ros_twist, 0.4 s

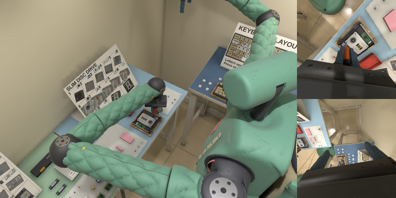R 543 -718 1226, 0 0 -100, 0 -100 0, 110. L 477 -185 899, 0 -1 -100, 91 42 0, 16. Camera 174 535 1978, 27 -57 -78, -90 -44 0

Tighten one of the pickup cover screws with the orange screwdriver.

right_twist: {linear: {x: 0.000, y: 0.000, z: 0.000}, angular: {x: 0.00, y: 0.00, z: 0.00}}
right_gripper: {position: 0.110}
left_twist: {linear: {x: 0.001, y: -0.001, z: -0.003}, angular: {x: 0.01, y: 0.00, z: -0.65}}
left_gripper: {position: 0.009}
